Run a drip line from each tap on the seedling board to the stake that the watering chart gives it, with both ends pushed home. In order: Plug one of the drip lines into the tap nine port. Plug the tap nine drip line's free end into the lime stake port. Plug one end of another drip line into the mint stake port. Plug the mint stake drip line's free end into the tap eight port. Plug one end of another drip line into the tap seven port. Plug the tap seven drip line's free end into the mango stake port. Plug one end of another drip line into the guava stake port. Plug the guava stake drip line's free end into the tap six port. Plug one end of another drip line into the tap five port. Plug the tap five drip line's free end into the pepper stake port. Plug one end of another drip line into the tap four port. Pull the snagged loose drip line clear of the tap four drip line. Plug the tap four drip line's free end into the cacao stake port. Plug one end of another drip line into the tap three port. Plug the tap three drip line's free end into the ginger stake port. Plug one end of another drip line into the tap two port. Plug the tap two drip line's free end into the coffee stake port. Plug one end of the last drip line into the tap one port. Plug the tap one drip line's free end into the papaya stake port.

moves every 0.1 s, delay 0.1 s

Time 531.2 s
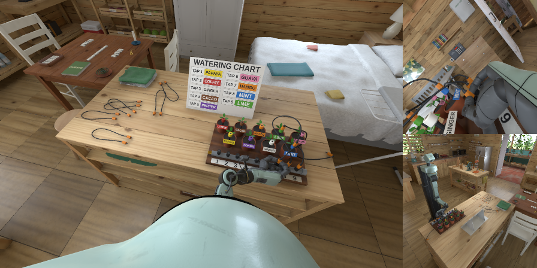C553 R587666336566515574575497434000t524544628i526567630m509554576r487552568e497667234

R500500500
hold
hold
hold
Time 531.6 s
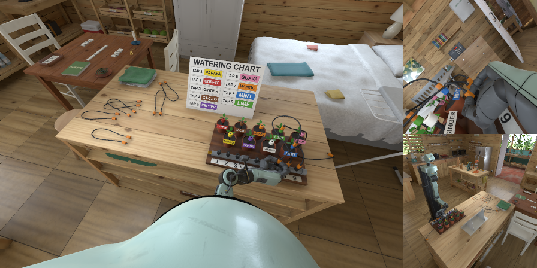C553 R587666336566515574575497434000t523544628i525567630m509554576r487552568e497667234

hold
hold
hold
hold
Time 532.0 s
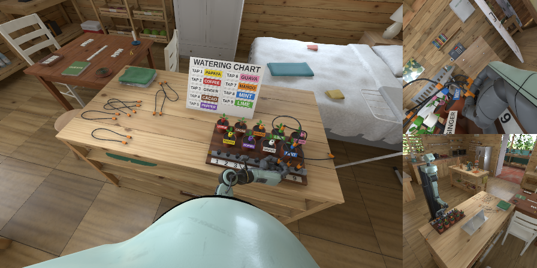C553 R587666336566515574575497434000t523544628i525567630m509554576r487552568e497667234

hold
hold
hold
hold
